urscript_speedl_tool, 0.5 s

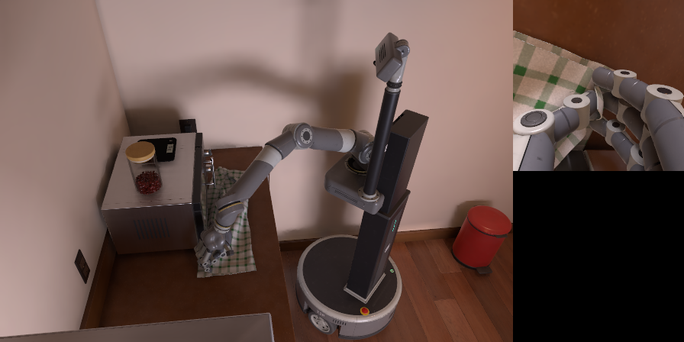R -204 1209 917, -35 92 -16, -80 -39 -47, 0, tips 0 -9 176, 30 2 177, 0 12 180, -30 0 177. Camera 2166, -1 64 77, 100 1 0

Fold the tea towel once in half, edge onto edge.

speedl(in_tool([0.002, -0.003, 0.013, 0.00, 0.02, -0.04]), a=5)
rq_move(255)
set_thumb([0.000, 0.000, 0.000])
set_index([0.000, 0.000, 0.000])
set_middle([0.000, 0.000, 0.000])
set_ring([0.000, 0.000, 0.000])
